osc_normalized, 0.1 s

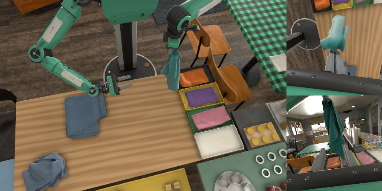R 524 -101 320, 1 99 17, 100 -1 0, 42. L 513 111 518, 0 1 -100, 94 -33 0, 2. Base. Camera 1044 -190 1293, -39 13 -91, 25 97 3

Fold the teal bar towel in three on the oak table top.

[0.002, 0.008, 0.003, 0.008, 0.001, 0.000, 0.24, 0.000, 0.000, 0.000, 0.000, 0.001, 0.026, 0.94, 0.000, 0.000, 0.000]
